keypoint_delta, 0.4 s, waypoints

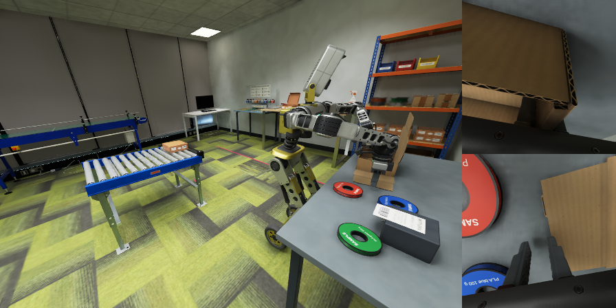R 652 450 677, 0 100 0, 65 0 76, 25. L 923 458 997, 31 91 -27, 65 0 76, 9. Base. Camera 1282, -2 36 93, 100 6 0

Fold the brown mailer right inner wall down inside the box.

R500503499500500499500500499 L500508499497500497503500503 B500500500
